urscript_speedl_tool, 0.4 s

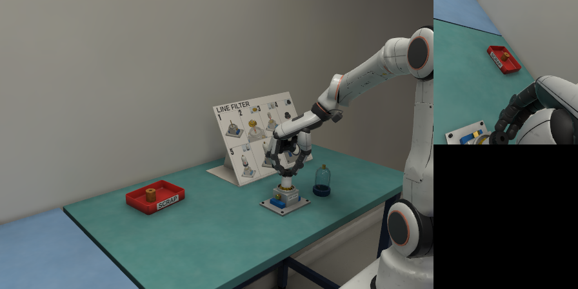R 226 490 1175, -3 100 -1, -98 -3 21, 18, tips 20 47 175, 34 86 177, 8 88 177, -14 57 87, -30 57 78. Base. Camera 614, 0 33 94, 100 0 0

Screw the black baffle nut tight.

speedl(in_tool([0.002, -0.001, 0.001, 0.01, -0.03, 1.19]), a=5)
rq_move(248)
set_thumb([0.001, 0.005, -0.001])
set_index([-0.002, -0.003, 0.000])
set_middle([0.000, 0.000, 0.000])
set_ring([-0.002, 0.003, -0.012])
set_little([-0.002, 0.002, -0.006])
set_base([0.000, 0.000, 0.000])
